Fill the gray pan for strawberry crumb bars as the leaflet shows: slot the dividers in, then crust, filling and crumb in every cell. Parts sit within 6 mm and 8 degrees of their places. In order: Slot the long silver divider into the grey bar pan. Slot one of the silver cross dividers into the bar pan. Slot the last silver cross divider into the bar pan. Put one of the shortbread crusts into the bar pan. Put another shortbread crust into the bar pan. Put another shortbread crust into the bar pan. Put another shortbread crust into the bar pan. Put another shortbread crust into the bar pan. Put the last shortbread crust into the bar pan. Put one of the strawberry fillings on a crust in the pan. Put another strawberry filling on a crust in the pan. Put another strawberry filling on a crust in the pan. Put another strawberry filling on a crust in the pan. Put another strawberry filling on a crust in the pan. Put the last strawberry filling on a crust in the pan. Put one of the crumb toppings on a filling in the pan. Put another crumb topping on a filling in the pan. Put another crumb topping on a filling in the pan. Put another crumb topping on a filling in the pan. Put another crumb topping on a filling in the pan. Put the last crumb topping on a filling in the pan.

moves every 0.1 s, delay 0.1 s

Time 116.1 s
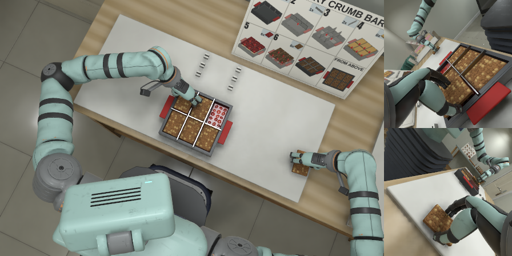C580 R590765266500600500405500531048t513509604i517569605m504569605e600706192 L495757316499600498409500542050t513492604i517430605m503430605e404725323

R459464521500502500500t501514498i500492499 L490478503500498500500m500497500
R448474528500503500500t501514498i500490499m500494499 L474467510500495500500e478481500
R441487532500503501500 L456462516500491500500
R437495533501502501500 L443472521500489500500
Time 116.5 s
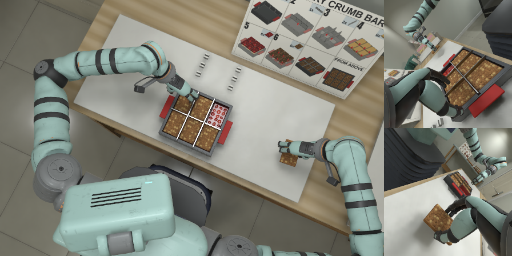C580 R571754276501600499406501534045t513511604i518569605m503569605e601707201 L487746319499600499407500537056t513495604i517426605m503426605e393717322

R437497533501502501500 L436485524500487500500
R438498533501503501500 L434494524501486500500
R438498533501503500500 L435498524501487500500
R439499532501503500500 L445499520500489501500
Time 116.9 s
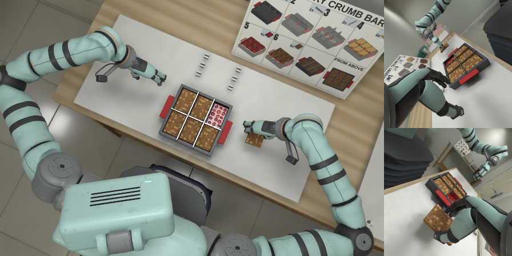C580 R544754291500600499407501538045t513511604i518568605m503569605e597714223 L460741330501600500402501518057t513496604i517426605m503426605e368708309

R442499530 L459499515500492501500
R456500524501502501500 L477501508500495501500
R471502515 L491502502
R486502506 L499501499
